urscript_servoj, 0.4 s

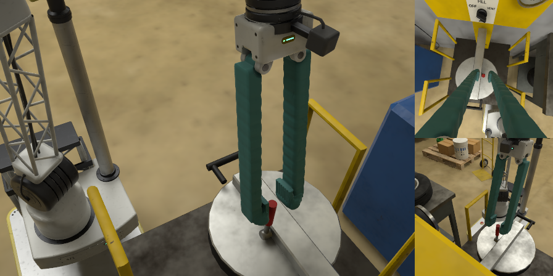R joints -35 8 73 -7 90 34, 669 363 1228, 21 0 -98, 1 -100 0, 37. Torso joints 180. Camera 927 99 1751, -60 33 -73, 48 88 0
servoj([-0.6040, 0.1317, 1.2680, -0.1156, 1.5686, 0.5878])
rq_move(205)
set_torso([0.180])

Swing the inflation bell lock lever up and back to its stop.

servoj([-0.6281, 0.1262, 1.1619, -0.1201, 1.6795, 0.5976])
rq_move(127)
